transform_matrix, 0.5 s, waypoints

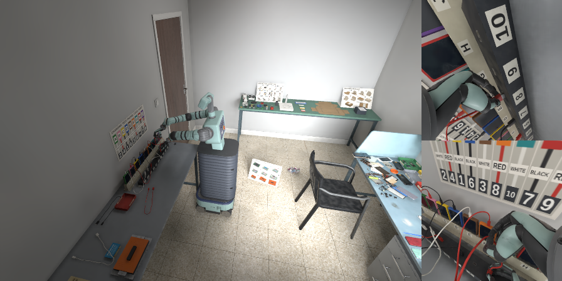R 583 151 1004, -9 58 -81, 99 11 -3, 0, tips 14 32 90, 16 43 91, 5 38 54. L 580 120 838, 4 90 -43, -98 11 14, 2, tips 11 -31 104, 18 -46 105, 0 -45 105. Base. Camera -341 1748 2147, 19 -81 -55, -98 -22 -1
right matrix: -0.076 0.993 -0.090 0.583 0.804 0.114 0.584 0.151 0.590 -0.028 -0.807 1.004; gripper: 0.000; thumb: 0.014 0.032 0.090; index: 0.016 0.043 0.091; middle: 0.005 0.038 0.054
left matrix: -0.176 -0.983 0.043 0.580 -0.417 0.115 0.901 0.120 -0.891 0.141 -0.431 0.838; gripper: 0.002; thumb: 0.011 -0.031 0.104; index: 0.018 -0.046 0.105; middle: 0.000 -0.045 0.105
base: 0.000 0.000 0.000

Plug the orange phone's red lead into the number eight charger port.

right matrix: -0.078 0.993 -0.089 0.583 0.804 0.115 0.584 0.150 0.590 -0.026 -0.807 1.004; thumb: 0.015 0.036 0.088; index: 0.017 0.040 0.089
left matrix: -0.179 -0.983 0.042 0.580 -0.420 0.115 0.900 0.120 -0.890 0.143 -0.433 0.844; gripper: 0.000; thumb: 0.016 -0.061 0.088; index: 0.016 -0.027 0.095; middle: 0.005 -0.032 0.098
